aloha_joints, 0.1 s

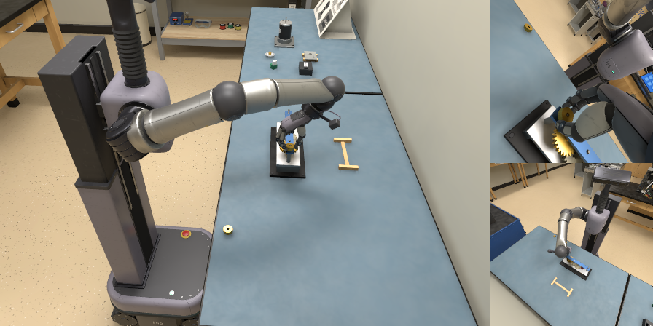R joints 120 3 44 54 156 111 27, 487 -40 102, 1 -1 -100, -99 -13 -1, 18, tips 13 24 104, 20 55 105, 5 55 105, -9 36 47. Torso joints 675. Base. Camera 414 -879 770, -5 75 -66, 100 8 0
[2.086, 0.058, 0.766, 0.947, 2.719, 1.940, 0.468, 0.22, 0.013, 0.024, 0.104, 0.020, 0.055, 0.105, 0.005, 0.055, 0.105, -0.009, 0.036, 0.047, 0.675, 0.000, 0.000, 0.000]

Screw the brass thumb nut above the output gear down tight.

[2.056, 0.286, 0.926, 1.085, 2.780, 1.709, 1.078, 0.04, 0.014, 0.035, 0.101, 0.019, 0.047, 0.103, 0.005, 0.051, 0.104, -0.009, 0.036, 0.047, 0.676, 0.000, 0.000, 0.000]
